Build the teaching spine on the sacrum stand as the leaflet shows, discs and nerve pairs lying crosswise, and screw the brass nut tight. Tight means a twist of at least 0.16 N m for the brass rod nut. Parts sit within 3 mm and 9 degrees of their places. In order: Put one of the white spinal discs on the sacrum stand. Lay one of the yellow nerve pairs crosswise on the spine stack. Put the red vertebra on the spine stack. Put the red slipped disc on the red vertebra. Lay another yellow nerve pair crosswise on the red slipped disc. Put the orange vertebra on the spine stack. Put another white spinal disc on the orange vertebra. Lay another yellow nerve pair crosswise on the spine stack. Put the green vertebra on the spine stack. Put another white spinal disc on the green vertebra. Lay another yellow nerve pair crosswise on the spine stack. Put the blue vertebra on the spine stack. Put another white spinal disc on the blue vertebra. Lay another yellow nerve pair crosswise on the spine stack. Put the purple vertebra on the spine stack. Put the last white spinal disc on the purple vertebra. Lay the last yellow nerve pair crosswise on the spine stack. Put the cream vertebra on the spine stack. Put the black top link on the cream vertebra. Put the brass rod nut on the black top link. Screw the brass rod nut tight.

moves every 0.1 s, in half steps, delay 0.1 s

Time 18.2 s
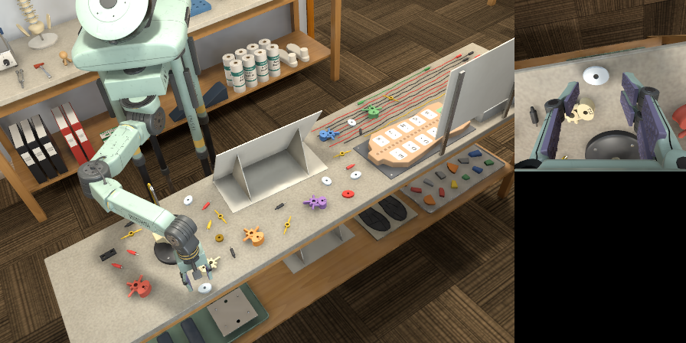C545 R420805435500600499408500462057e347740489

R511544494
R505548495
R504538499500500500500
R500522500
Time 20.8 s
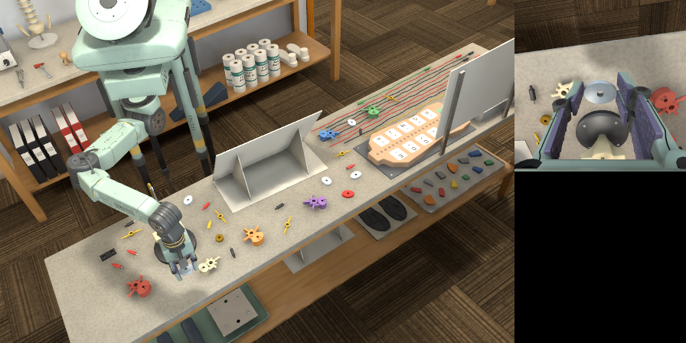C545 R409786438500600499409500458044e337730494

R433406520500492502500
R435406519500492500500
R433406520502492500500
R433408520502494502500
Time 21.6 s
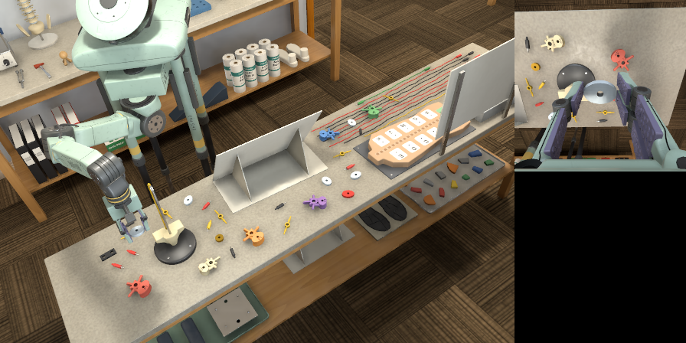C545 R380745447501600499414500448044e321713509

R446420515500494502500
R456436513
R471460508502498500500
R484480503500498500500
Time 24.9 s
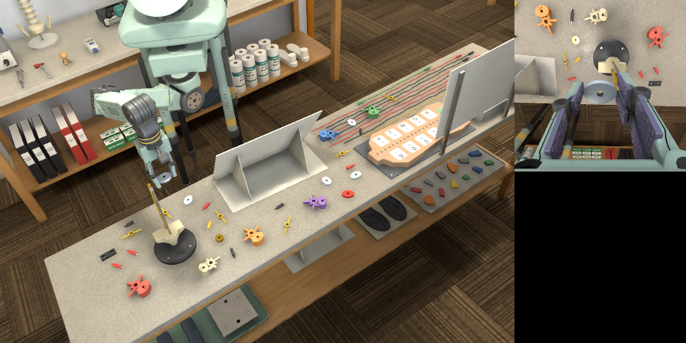C545 R404733481500600500416500445044e352708546

hold
hold
R502502491
R504504481500498500500
R507506474
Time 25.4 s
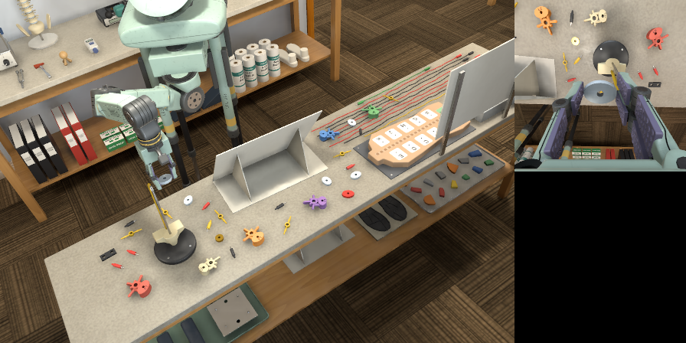C545 R404734479500600500417500445044e353709545

R507508472500498500500
R504506481
R502502489500498500500
R501504496
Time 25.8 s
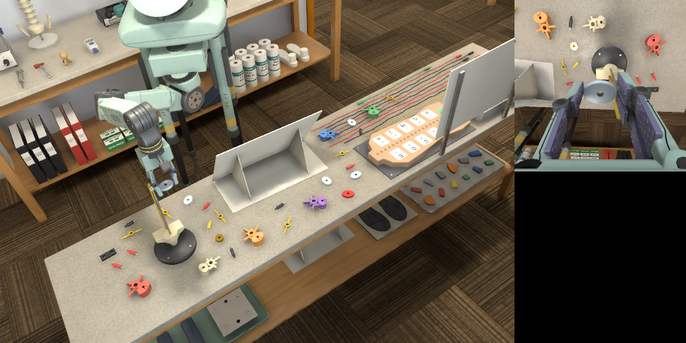C545 R405735475500600500418500443044e356709542

R500506498
R500508500
R500508500
R500506500
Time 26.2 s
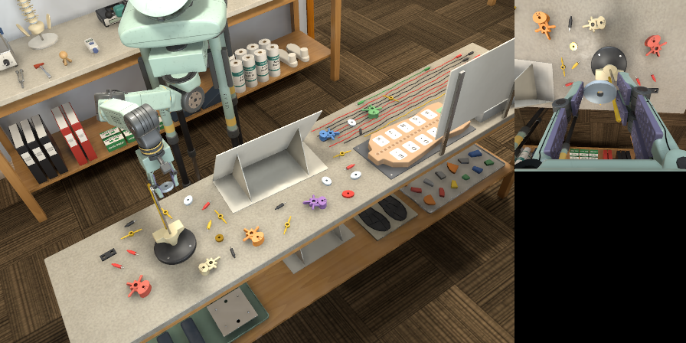C545 R405737475500600500418500443044e356710542

hold
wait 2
R500508500
R500516500498500498500
R498522500491500494500
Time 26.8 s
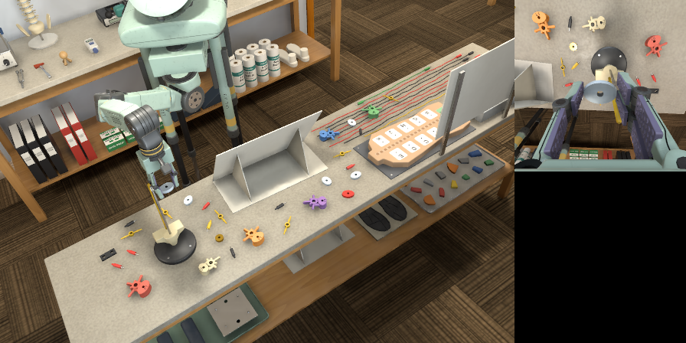C545 R405738475500600500418500443044e355711542

R496526503481500487500
R497532505474502483500
R497534505471500479500
R497536505469500478500
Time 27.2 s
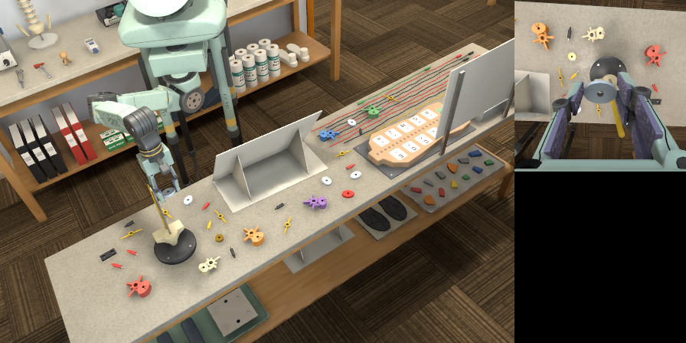C545 R405744476509598484417499444044e341717550

R497538505469500478500
R497540505469500478500
R497538505469500478500
R494548509471502479500
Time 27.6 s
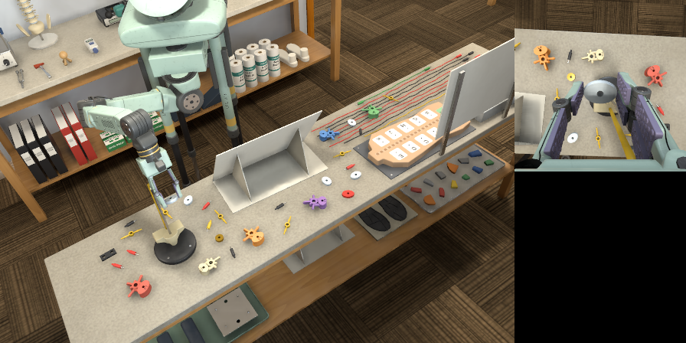C545 R405751476524589461418497443044e328729560

R486560509471504475500
R484552501468502474500
R484558499472502475500
R484582499480502480500
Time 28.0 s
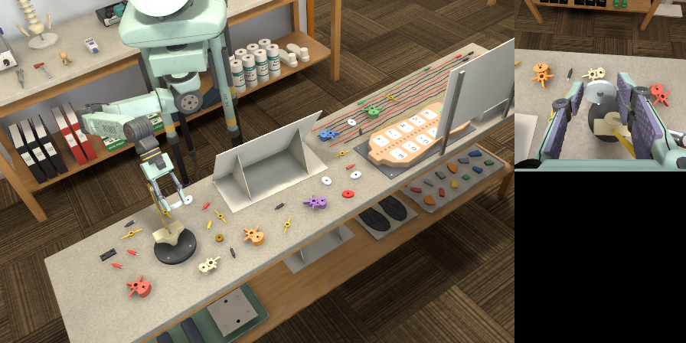C545 R406761478536574443418496444044e318747572

R483602497485502485500
R490622490
R490610490
R490594490
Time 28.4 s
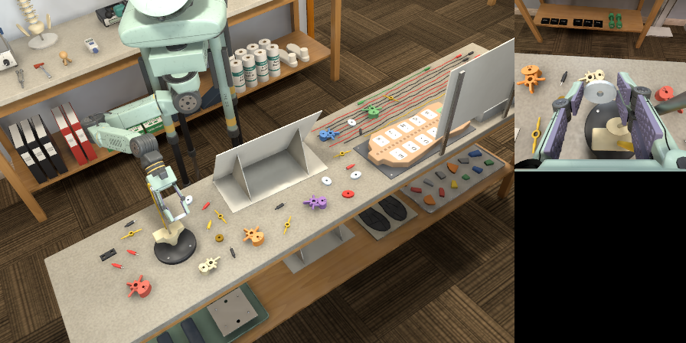C545 R405780479539564434416495445044e316765579

R490578490
R490556490
R490536490
R490522492
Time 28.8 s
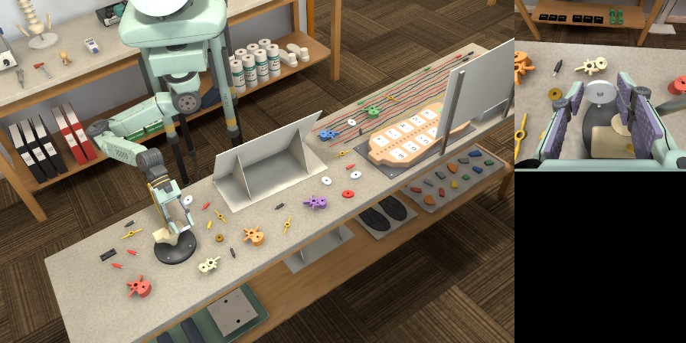C545 R405792479539564434416495446044e317771581

hold
hold
hold
R502506500
R514498507
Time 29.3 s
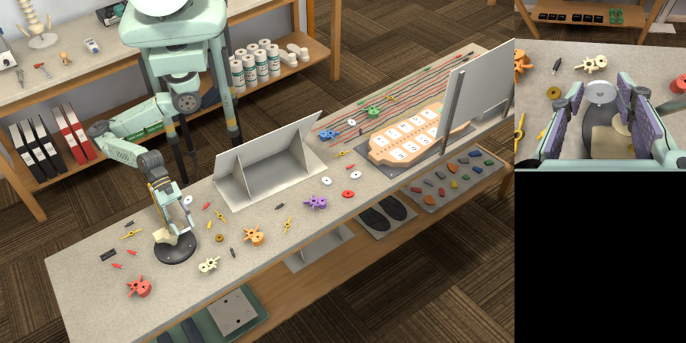C545 R405792479539564434416495446044e317772581

R521482514503496495500
R521466514
R519442513506498501500
R517422513514500507500
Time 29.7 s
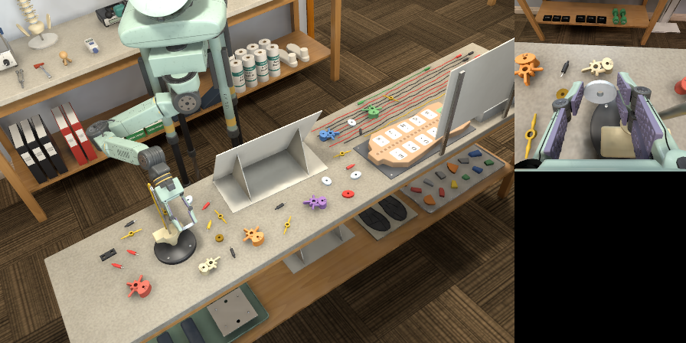C545 R409787482541565436417498445044e317767578

R510406508521500512500
R505402503526500515500
R500398500530500518500
R500400500528500519500
